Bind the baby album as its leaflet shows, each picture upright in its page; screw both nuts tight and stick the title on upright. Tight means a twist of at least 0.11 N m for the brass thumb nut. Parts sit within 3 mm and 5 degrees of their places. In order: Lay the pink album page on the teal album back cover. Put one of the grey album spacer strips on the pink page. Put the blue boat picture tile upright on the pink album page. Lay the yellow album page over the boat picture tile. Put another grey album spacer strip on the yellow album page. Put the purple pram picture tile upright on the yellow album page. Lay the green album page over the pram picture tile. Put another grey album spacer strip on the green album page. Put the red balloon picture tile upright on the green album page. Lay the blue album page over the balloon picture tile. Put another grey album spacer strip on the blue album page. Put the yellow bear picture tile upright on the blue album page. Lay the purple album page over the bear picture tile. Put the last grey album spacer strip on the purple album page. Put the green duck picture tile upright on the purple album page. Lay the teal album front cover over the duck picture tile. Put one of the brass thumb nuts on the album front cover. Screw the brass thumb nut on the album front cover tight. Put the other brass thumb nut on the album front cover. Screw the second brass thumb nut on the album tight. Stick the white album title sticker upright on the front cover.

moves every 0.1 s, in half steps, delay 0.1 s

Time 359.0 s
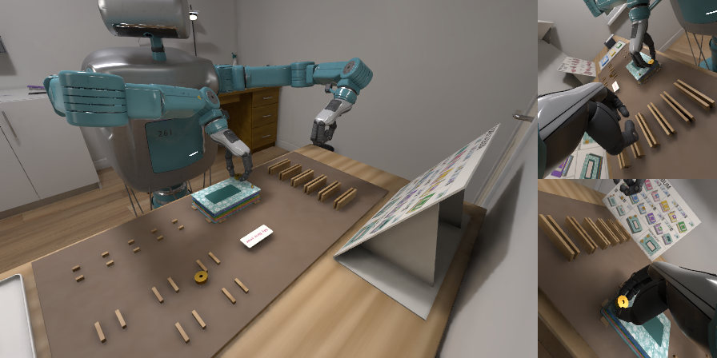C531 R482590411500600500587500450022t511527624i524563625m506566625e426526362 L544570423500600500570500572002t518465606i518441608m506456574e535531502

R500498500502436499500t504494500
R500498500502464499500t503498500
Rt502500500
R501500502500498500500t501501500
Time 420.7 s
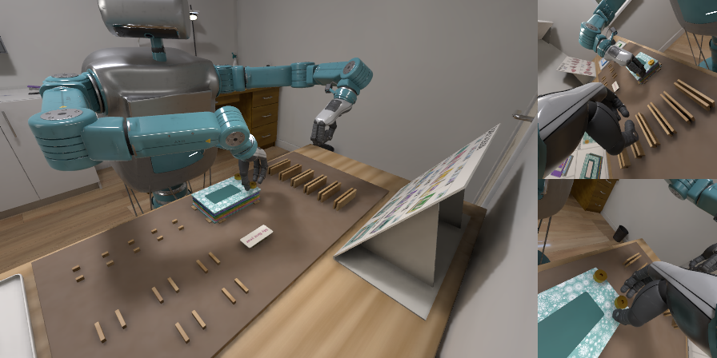C531 R493590400500600501552499585034t515522624i524571626m506571625e417541353 L544570423500600500570500572002t518465606i518441608m506456574e535531502

Rt500502500i500497500m500497500
Rt500505500i500494500m500495500
Ri500494500m500495500
Rt500504500i500494500m500495500
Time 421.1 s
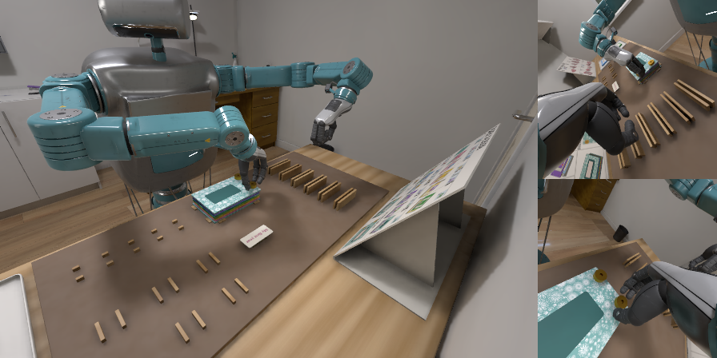C531 R493590399501600501552499585027t515525624i524568626m506567626e416541353 L544570423500600500570500572002t518465606i518441608m506456574e535531502

Rt500504500i500494500m500495500
Rt500504500i500494500m500495500
Rt500499500i500493500m500494500
Ri500499500m500497500
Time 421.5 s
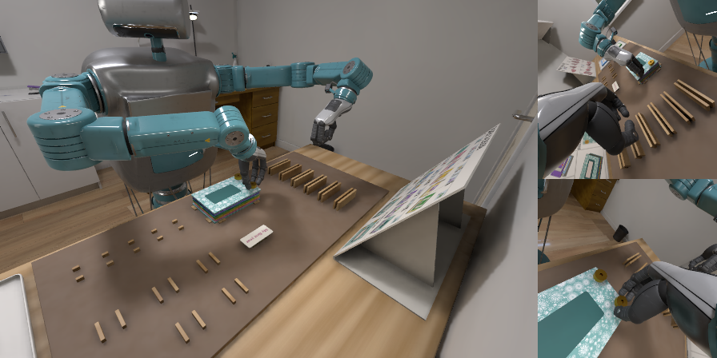C531 R493590399501600500552499585019t516528625i524562626m506562626e416541353 L544570423500600500570500572002t518465606i518441608m506456574e535531502

Rt500508498i499495498m500497498
R499502498t501519495i498492496m500494496
Rt502525492i498488495m499491495
hold
Rm499490496
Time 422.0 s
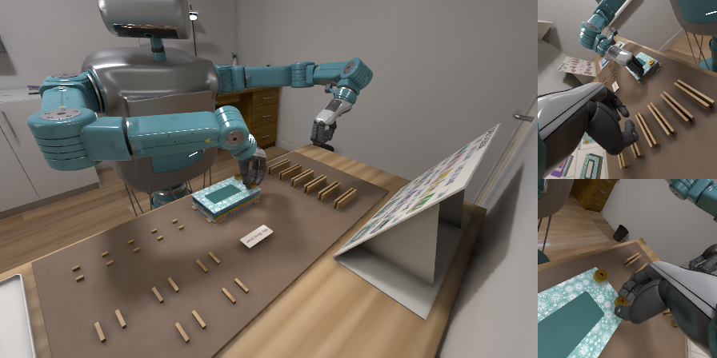C531 R493590399501600500552499585016t515529624i524561625m506561625e416541353 L544570423500600500570500572002t518465606i518441608m506456574e535531502

R500500500500510500500
R500500500498522501500t502521493i497488496
R500502500498542501500e481470488
R500502500500560500500
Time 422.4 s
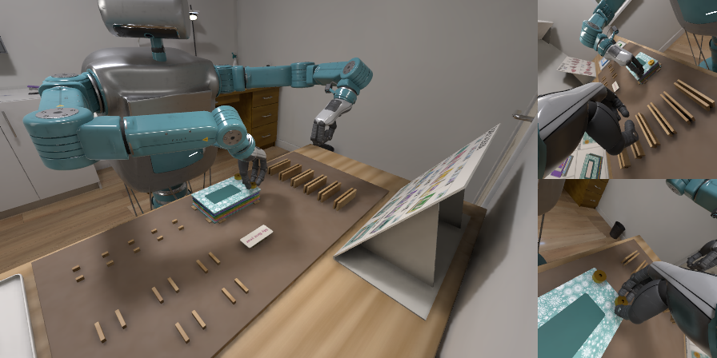C531 R493590399500600500559500581016t515530624i525560625m506561625e415540352 L544570423500600500570500572002t518465606i518441608m506456574e535531502

R501502497500568500500
R501502497501568502500
R499502498501564502500
R500502500500562500500
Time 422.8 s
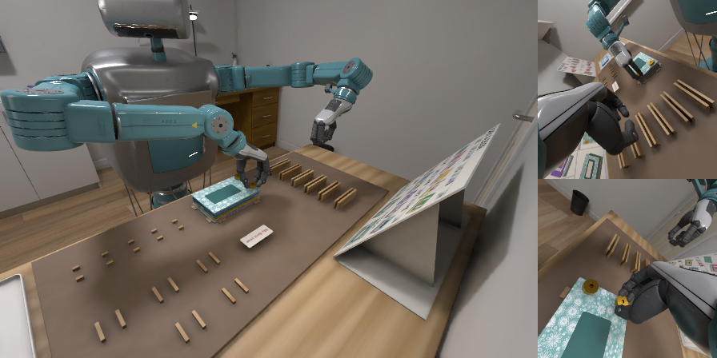C531 R493590400500600500589500546016t515530624i524560625m506561625e412530350 L544570424500600500570500572002t518465606i518441608m506456574e535531502

R500502500500560500500
R499502498500560500500
R501502497500560500500e524492516
R502500499500560500500
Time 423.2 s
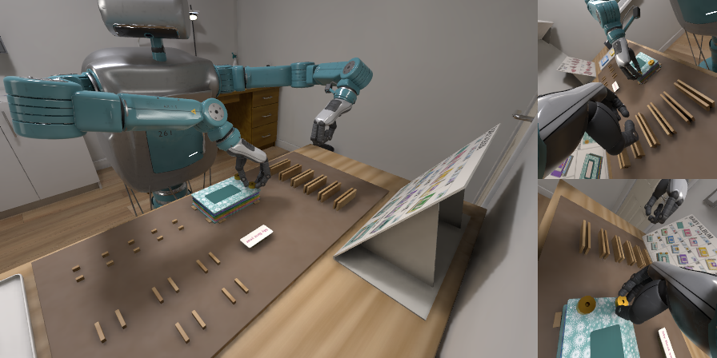C531 R493590400500600500600500503015t513530624i524560625m505561625e414527352 L544570424500600500570500572002t518465606i518441608m506456574e535531502

R501500497500560500500
R501500497500560500500t507521493
R501500497500560500500e538494530
R501502497500560500500t510521493m500489495
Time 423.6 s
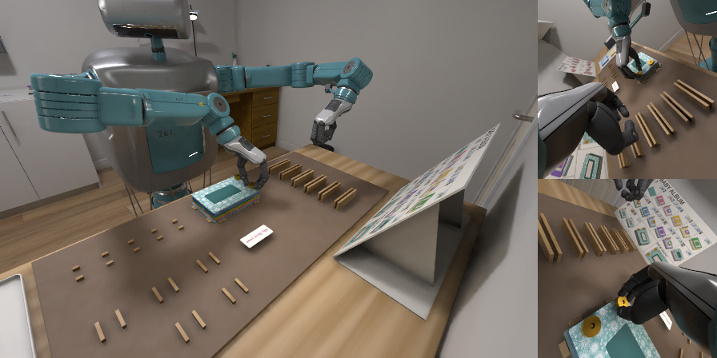C531 R493590400500600500592500461014t510531623i524559625m505561625e421527357 L544570424500600500570500572002t518465606i518441608m506456574e535531502

R499500498500560500500
R499500498501556502500
R498502497499538503500t512521493
hold
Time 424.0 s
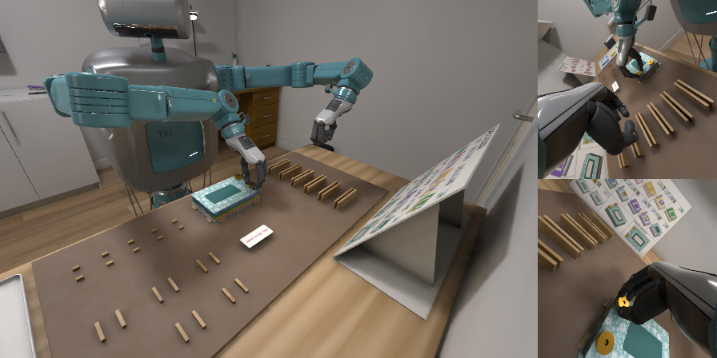C531 R493590400501600501568500427014t509531623i524557625m506562625e429527364 L544570424500600500570500572002t518465606i518441608m506456574e535531502

Rt515521493m500487494
hold
Rt512517495i498493497m499489495
R498502497500494500500t505507499i499497499m499496499
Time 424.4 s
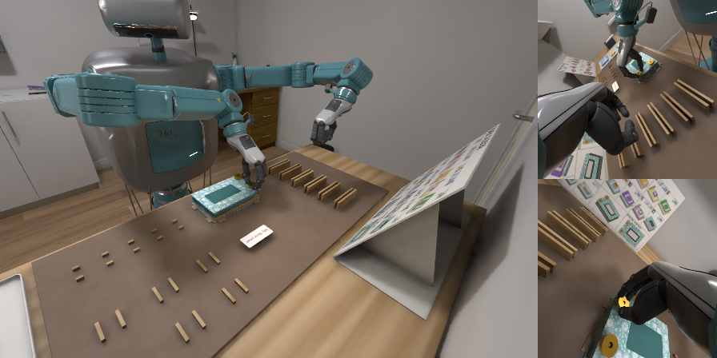C531 R493590400500600500563500423014t508531623i525558625m507562625e430527365 L544570424500600500570500572002t518465606i518441608m506456574e535531502

R498502497500482500500t499500500i499500500m499500500
R497500495501482502500t500499500i500501500m500501500e484490486
R497498495501490502500t500498500i500502500m500502500
R496486498501498502500t500498500i500502500m500503500
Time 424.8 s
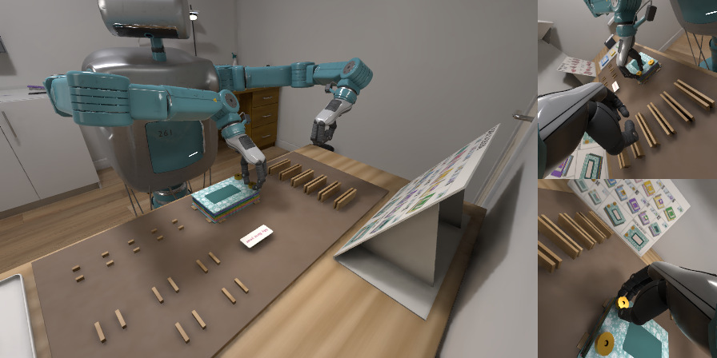C531 R493590399500600500571500429018t508529624i525560625m506563626e428526363 L544570424500600500570500572002t518465606i518441608m506456574e535531502

R498472501501504502500t501496500i500505500m500505500
R501464502500504500500t504492501i500512500m500508500
R501466502t505494501i499511500
R500478500t505496501
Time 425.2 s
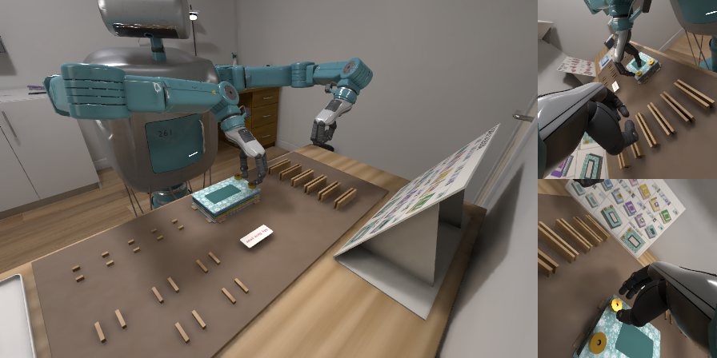C531 R493584399500600500570500428030t510523624i525567625m506570626e427523363 L544570424500600500570500572002t518465606i518441608m506456574e535531502

Rt504499500
hold
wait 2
Rt500497501i499504501m500497498
Rt500488502i497515502m499483488
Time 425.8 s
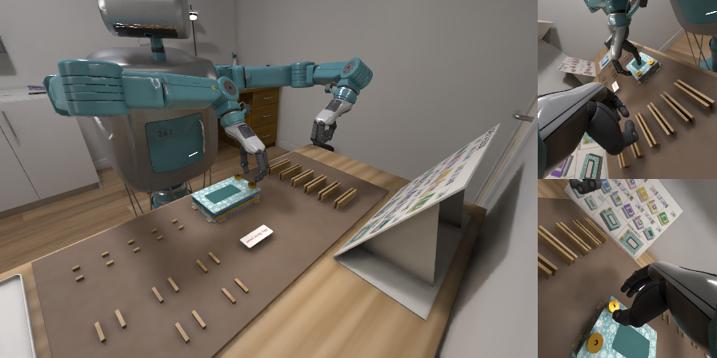C531 R493582399500600500570500428036t515521624i524572625m506572626e427522363 L544570423500600500570500572002t518465606i518441608m506456574e535531502

Rt500476501i495522501m499475471
Rt501471498i493527498m500475456
Rt500477497i494518497m501487462
Rt500487497i496512497
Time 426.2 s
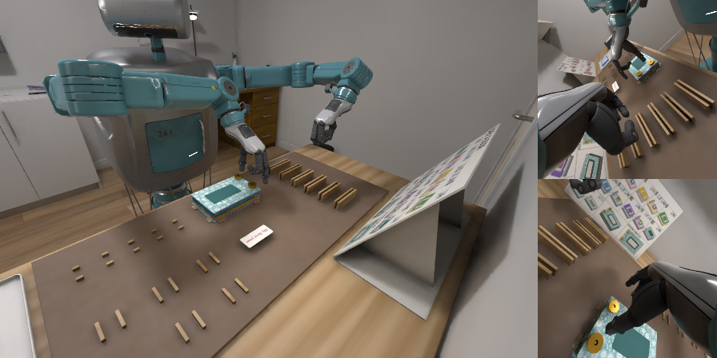C531 R493582399500600500570500428060t515496625i518598626m506545589e427522363 L544570423500600500570500572002t518465606i518441608m506456574e535531502

Rm500500492
Rm500500497
hold
R501500494t501503501i500497501
R504502472t501509502i500491502
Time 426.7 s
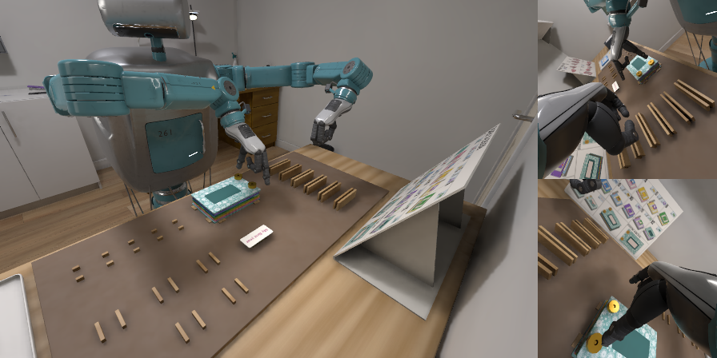C531 R493582399500600500570500428072t515488623i515606624m506544575e427522363 L544570423500600500570500572002t518465606i518441608m506456574e535531502

R505504445t501511501i500489501
R507508418t500512501i500488501
R509510402500498500500t500509498i500488493e455508462
R511514397t499510493i499488487e458508467
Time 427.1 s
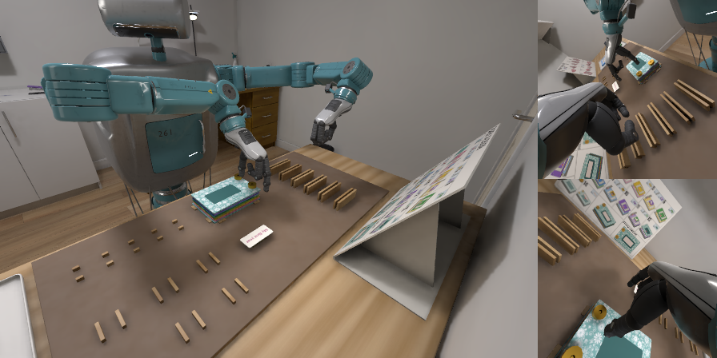C531 R494583389500600500570500428055t516499625i515594625m506544574e422524359 L544570424500600500570500572002t518465606i518441608m506456574e535531502

R511516397t500511486i501488483e460514471
R510522399t500511484i500494489e465520475
R507528406t500504491i501497494e470522479
R508532429t500503495i500501500e483522487
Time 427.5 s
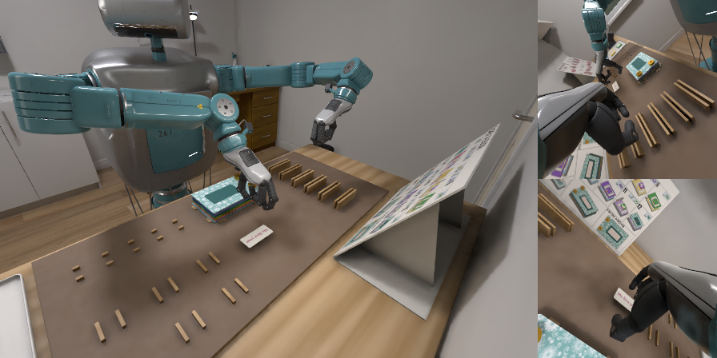C531 R497586369500600500571500429035t516511616i516579611m506544574e414526352 L544570424500600500570500572002t518465606i518441608m506456574e535531502

R505532455500498500500t499503499i500497499m500500499
R502518480t500503497i500499499m501500500
Rt500503500i500496499m500500499
R500500500t501508497i501493497m500500497
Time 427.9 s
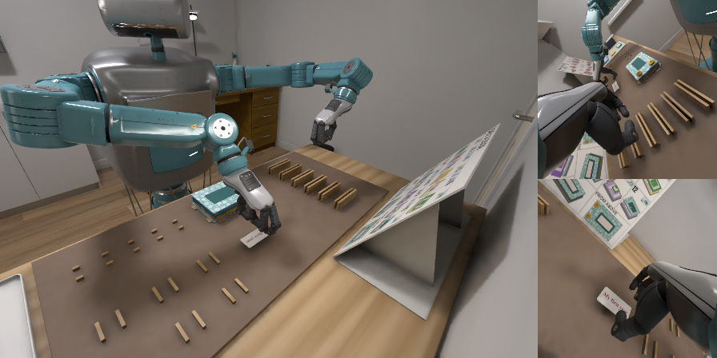C531 R498592356499600500571501430029t515516608i516577608m506544574e412530350 L544570424500600500570500572002t518465606i518441608m506456574e535531502

Rt501500499i500501500m499500500
R500504500m500500501
R501518502t500496500
R501530502499502498500
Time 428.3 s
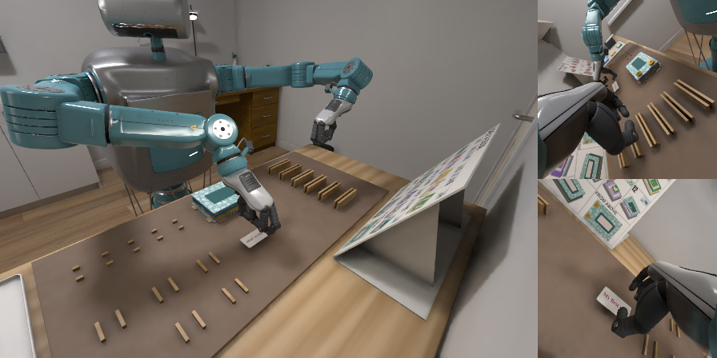C531 R498593356500600500571500430025t516519606i516575607m506544573e412531350 L544570423500600500570500572002t518465606i518441608m506456574e535531502

R500532500
R498528501
R500522500
R500518500
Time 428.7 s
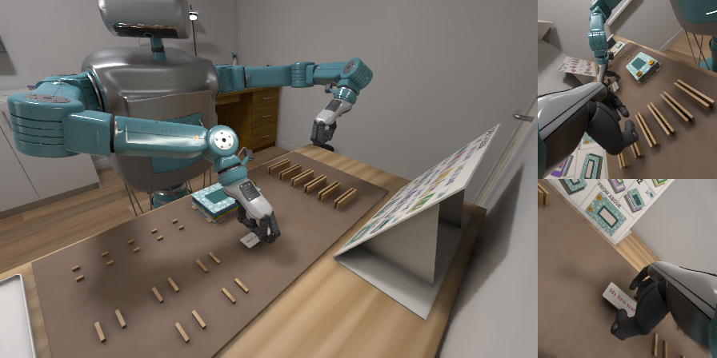C531 R498599356500600500571500429028t516517606i516577608m506544574e412534350 L544570423500600500570500572002t518465606i518441608m506456574e535531502

hold
hold
hold
hold
hold
